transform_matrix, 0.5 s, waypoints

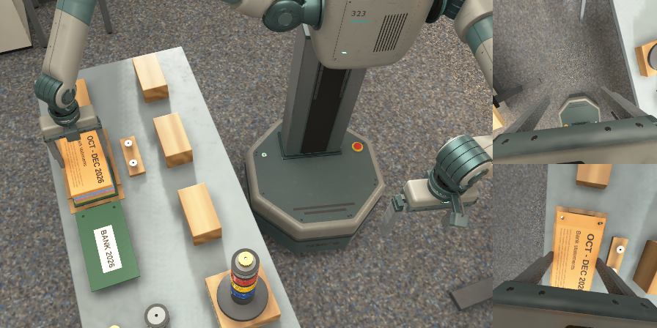R 273 -783 864, 3 1 -100, -23 97 0, 105. L 639 -26 1026, 0 0 -100, 0 -100 0, 128. Base. Camera 1058 -482 1986, -54 10 -84, 12 99 4
right matrix: -0.973 -0.228 0.033 0.273 -0.228 0.974 0.006 -0.783 -0.034 -0.002 -0.999 0.864; gripper: 0.105
left matrix: 1.000 0.000 -0.003 0.639 0.000 -1.000 0.002 -0.026 -0.003 -0.002 -1.000 1.026; gripper: 0.128
base: 0.000 0.000 0.000

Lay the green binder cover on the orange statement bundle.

right matrix: -0.973 -0.228 0.024 0.272 -0.228 0.974 0.006 -0.783 -0.024 0.000 -1.000 0.863; gripper: 0.128
left matrix: 1.000 0.000 0.000 0.639 0.000 -1.000 0.003 -0.027 0.000 -0.003 -1.000 1.026
